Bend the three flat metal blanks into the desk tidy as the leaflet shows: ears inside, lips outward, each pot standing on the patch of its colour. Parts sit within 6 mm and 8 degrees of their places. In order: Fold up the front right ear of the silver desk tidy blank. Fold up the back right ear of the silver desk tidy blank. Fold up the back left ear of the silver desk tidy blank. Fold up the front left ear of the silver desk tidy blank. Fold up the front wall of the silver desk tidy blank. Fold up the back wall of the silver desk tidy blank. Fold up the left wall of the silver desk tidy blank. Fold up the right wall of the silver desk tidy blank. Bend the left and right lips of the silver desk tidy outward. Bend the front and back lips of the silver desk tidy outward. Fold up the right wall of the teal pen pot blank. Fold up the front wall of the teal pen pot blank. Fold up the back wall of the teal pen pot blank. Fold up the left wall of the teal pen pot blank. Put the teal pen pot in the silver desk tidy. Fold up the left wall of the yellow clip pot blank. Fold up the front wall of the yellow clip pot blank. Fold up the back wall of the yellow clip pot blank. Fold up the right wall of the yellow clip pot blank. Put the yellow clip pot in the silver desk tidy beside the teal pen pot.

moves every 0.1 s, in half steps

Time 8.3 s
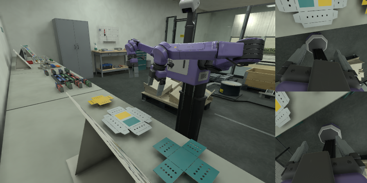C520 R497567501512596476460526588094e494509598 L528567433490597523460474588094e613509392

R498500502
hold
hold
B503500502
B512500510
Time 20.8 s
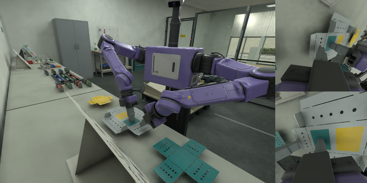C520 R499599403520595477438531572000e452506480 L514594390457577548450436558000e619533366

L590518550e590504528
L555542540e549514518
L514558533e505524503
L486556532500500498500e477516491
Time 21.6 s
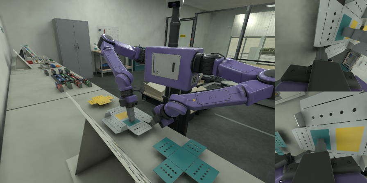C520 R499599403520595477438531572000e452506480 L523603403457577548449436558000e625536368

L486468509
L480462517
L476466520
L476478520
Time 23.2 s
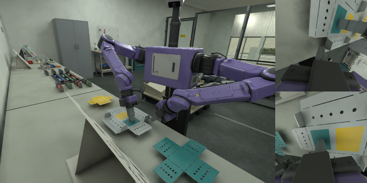C520 R499599403520595477437530572000e452506480 L526600407456575550451434557000e630534370

L473540533502500500500
L475522524e473514491
L486498509
L496480501502500498500
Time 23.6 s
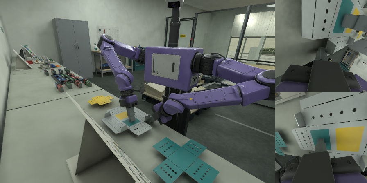C520 R499599403520595477438531572000e452507480 L523604413456575550451433556000e624537368

L495466495
L487454491502500498500
L478450486502500498500
L469452480502500498500
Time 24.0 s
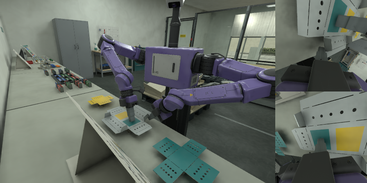C520 R499599403520595477437530572000e452507480 L522599412458575551450434556000e624534368

L460462476
L456472473502500500500
L460484478
L467490483
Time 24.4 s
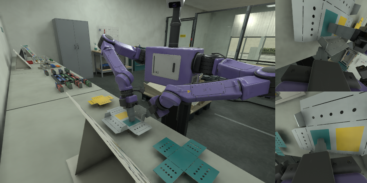C520 R499599403519595477437530572000e452507480 L517594408459575552449434555000e620532366

L475496491
hold
hold
hold
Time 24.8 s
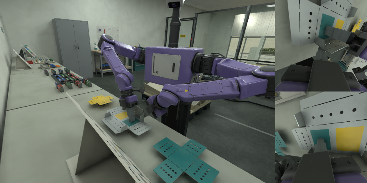C520 R499599403519595477437530572000e452507480 L515593407459575552449434555000e618532366

hold
L507502497
L523502496
L544500476e556504515
L545498450e558508518
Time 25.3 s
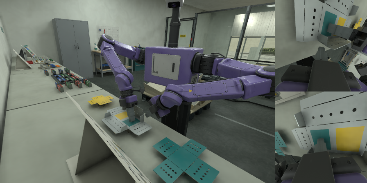C520 R499599403520595477438531572000e452507480 L520592406458575552450433555000e622532367

L505496425500500502500
L450496411498498502500
L401498401497494504500
L379500392497488504500
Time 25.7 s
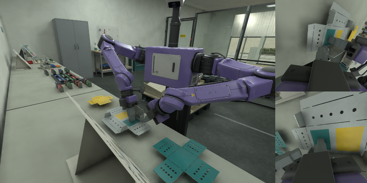C520 R499599403520595477437531572000e452506480 L512592391456574550450433555000e620533367

L371512391498480502500e391514484
L374522395500476502500
L399540425500480500500
L429552457
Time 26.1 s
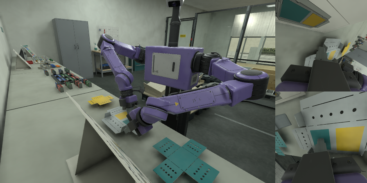C520 R499599403520595477437531572000e452506480 L494594376451574545445433550000e602535365

L448560496
L456560518
L462546525
L473524521
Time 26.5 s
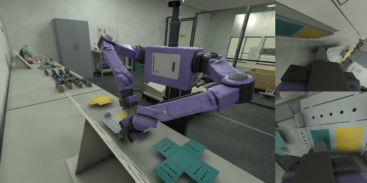C520 R499599403520595477437531572000e452506480 L485604378450574544444433549000e593539366

L484500509498500502500
L493486503498504502500
L497470504500510502500e502494498
L502454509500514502500e505490497
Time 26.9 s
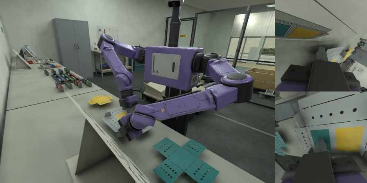C520 R499599403520595477437530572000e452506480 L485602379451575545446434552000e592539366

L509446516499518504500
L515448525499518504500
L520460533
L522470535502508502500
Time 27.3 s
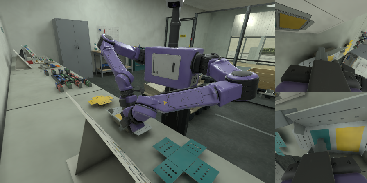C520 R499599403520595477437530572000e452506480 L488595382454575547451434557000e594536365

L518480532
L513488527
hold
hold
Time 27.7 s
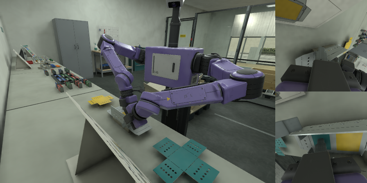C520 R499599403520595477437530572000e452506480 L490593385453575547452434558000e598534364

hold
hold
L501502504502502498500
L501502504
L500502502
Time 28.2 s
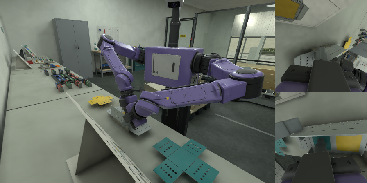C520 R499599403520595477438530572000e452506480 L490593386454575548453433558000e598534364

L496502491
L496502477
L513500456
L538500440e535506499
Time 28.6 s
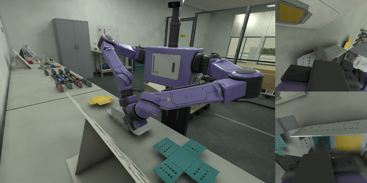C520 R499599403520595477438531572000e452507480 L491592382454574548453433558000e597534365

L569502450500500498500
L591504471501500496500
L608506489499500494500
L615510496500500492500
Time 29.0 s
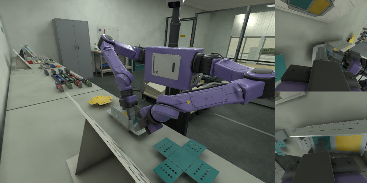C520 R499599403520595477437531572000e452506480 L505592377455575548452434558000e610534365

L600532499
L570552506501500494500
L525564517e515520505
L491558527e488526500
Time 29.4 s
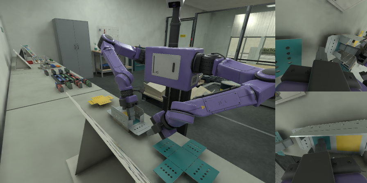C520 R499599403520595477437530572000e452506480 L519600379457577548449436558000e622534367

L477540526e478518496
L478518520e482508496
L486488511
L486460509
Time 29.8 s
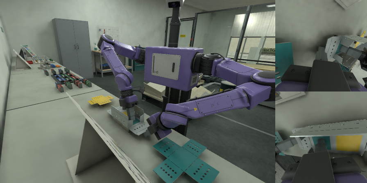C520 R499599403520595477437530572000e452506480 L516603383458577548449436558000e619537366

L481438515
L470426529
L455440544
L446464555
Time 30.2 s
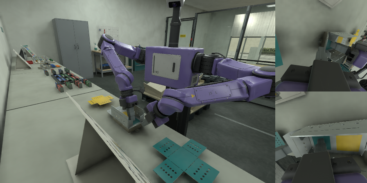C520 R499599403519595477437530572000e452506480 L512591387458577548449436558000e617532366

L449494553e456502493
L459506541
L472512529
L480512518
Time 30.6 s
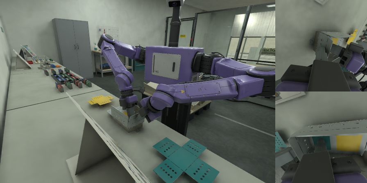C520 R499599403519595477437530572000e452506480 L506590393457577548449436558000e612532365

hold
hold
L490512508
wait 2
L504508493
